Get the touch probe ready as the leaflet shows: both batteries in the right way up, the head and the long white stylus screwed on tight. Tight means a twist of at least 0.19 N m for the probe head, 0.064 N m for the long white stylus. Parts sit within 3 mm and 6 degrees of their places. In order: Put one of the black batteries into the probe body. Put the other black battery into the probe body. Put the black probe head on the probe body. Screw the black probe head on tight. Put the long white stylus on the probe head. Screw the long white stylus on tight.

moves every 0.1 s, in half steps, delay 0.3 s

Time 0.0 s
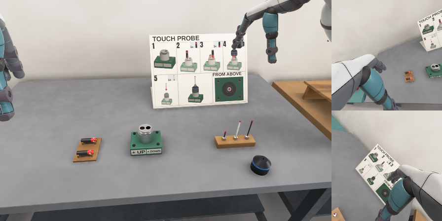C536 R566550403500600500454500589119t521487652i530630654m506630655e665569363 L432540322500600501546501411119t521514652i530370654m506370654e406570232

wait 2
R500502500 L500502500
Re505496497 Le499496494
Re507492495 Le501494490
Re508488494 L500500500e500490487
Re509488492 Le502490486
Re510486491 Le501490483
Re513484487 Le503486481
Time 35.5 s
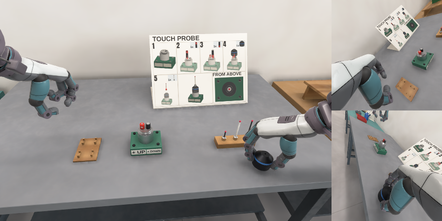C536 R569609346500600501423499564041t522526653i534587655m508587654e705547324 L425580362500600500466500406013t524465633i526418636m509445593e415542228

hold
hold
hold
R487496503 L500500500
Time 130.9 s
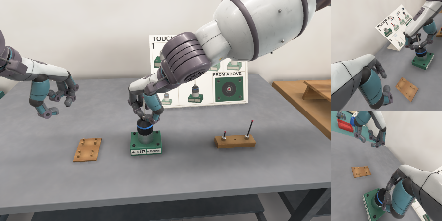C536 R483592369497600503436496577000t524542633i528570635m509554583e606490362 L425581362500600500466500406013t524465633i526418636m509445593e415541228

R498500493501626496500m500502498e379542464
R498500493500626497500e390552463
R495500493500626497500
R495500493500626497500
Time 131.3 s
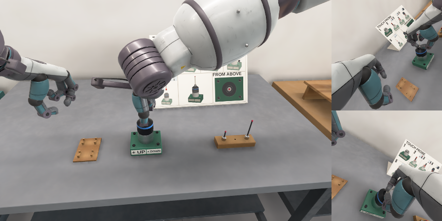C536 R483592368499600504516496599000t524542633i527570635m509554580e584494357 L425580362500600500466500406013t524465633i526418636m509445593e415541228

R494500495500624497500
R493502496500624497500e437554466
R493502496498624499500e448534469
R491502498498626499500e467530480
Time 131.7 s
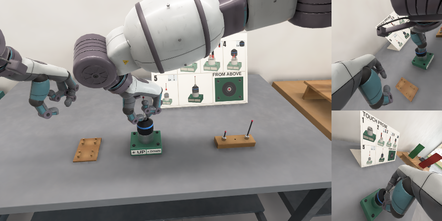C536 R483592367503600502586497550000t524543633i527570636m509556579e565505351 L425581362500600500466500406013t524465633i526418636m509445593e415541228

R492502501497626500500e494536495
R492502501499624502500
R493502502499624502500
R495502503499626502500
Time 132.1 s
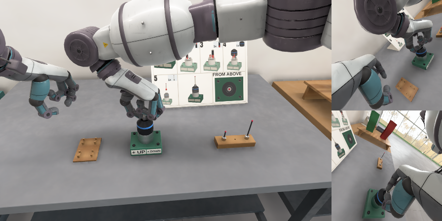C536 R482592367504600499594496465000t524543633i527571636m509556579e556514345 L425580362500600500466501406013t524465633i526418636m509445593e415541228

R493502505499626502500
R495502506497624503500
R498500506497616503500e645496554
R501500506498608506500e639486543
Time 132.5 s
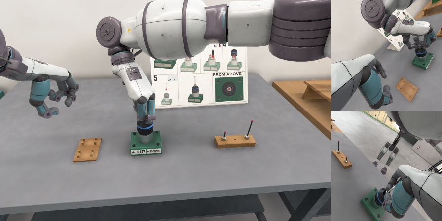C536 R482592367502600497533496406000t523543632i527571636m509556579e566520351 L426581362500600500466500406013t524465633i526418636m509445593e415541228

R501500506498594506500e622482531
R502500504498582506500
R503500503499570504500
R504500501499560504500
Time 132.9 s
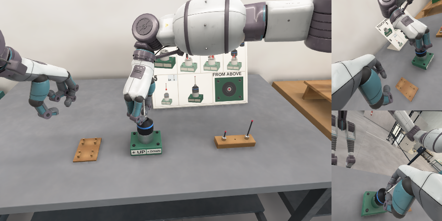C536 R481592368500600497455498411000t520543632i527570635m509556579e592519361 L425581362500600500466500406013t524465633i526418636m509445593e415541228

R503502500499552504500t510517491i503484490
R504502498499542504500
R505500497499524504500
hold
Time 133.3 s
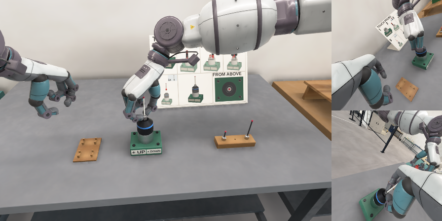C536 R481592369498600498417497444000t518543632i527569635m509556579e607513364 L425581362500600500466500406013t524465633i526418636m509445593e415541228

hold
hold
Rt508513494i500487492
Rt503504498i500496498
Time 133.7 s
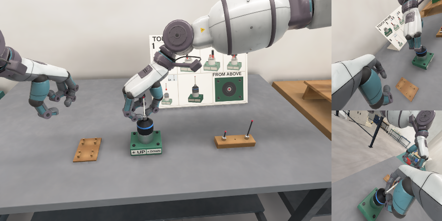C536 R481592370496600499408496461000t519544632i530568635m509556579e612508364 L425581363501600500466500406013t524465633i526418636m509445593e415541228

Rt501500500i501500500
Rt501499500i502501500
Rt501498500
Ri500501500
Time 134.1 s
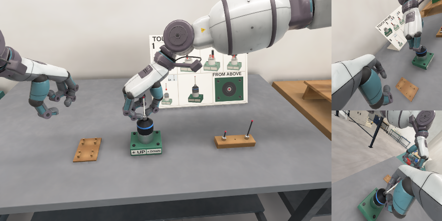C536 R481592369496600499408495461000t517544632i528569635m509556579e612509364 L425581362500600500466500406013t524465633i526418636m509445593e415541228

Rt501497500i500502500
Rt503493501i499508499m500499504
Rt505488501i498513499m500500507
Rt505489501i497513500m500500507
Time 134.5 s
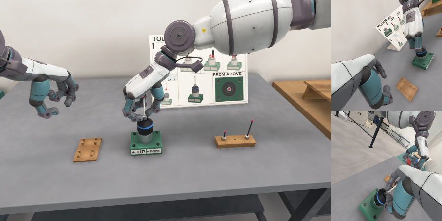C536 R481592369495600498408495461002t518542632i529571635m509556579e613509364 L425581362500600500466500406013t524465633i526418636m509445593e415541228

Rt503492501i497509500m500500508
Rt502498500i498504501m500500507
Rm499499506
R497494503
